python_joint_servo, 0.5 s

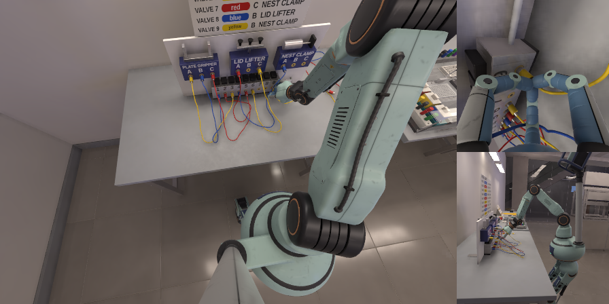R joints 21 37 115 128 29 44, 565 -128 41, 69 12 -71, -72 18 -67, 0, tips 0 -8 131, 8 3 135, -7 3 135. Torso joints 285. Base. Head -9 68. Camera 25 201 661, 37 -6 -93, -16 -99 0
arm.servo_j([0.360, 0.639, 2.012, 2.240, 0.515, 0.772])
arm.gripper.move(0.000)
arm.move_thumb(0.000, -0.008, 0.131)
arm.move_index(0.008, 0.003, 0.135)
arm.move_middle(-0.007, 0.003, 0.135)
torso.move(0.285)
base.move(0.000, 0.000, 0.000)
head.move(-0.160, 1.189)

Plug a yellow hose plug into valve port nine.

arm.servo_j([0.351, 0.655, 1.979, 2.232, 0.504, 0.790])
arm.move_thumb(0.000, -0.002, 0.126)
arm.move_index(-0.009, -0.006, 0.121)
arm.move_middle(0.011, -0.006, 0.121)
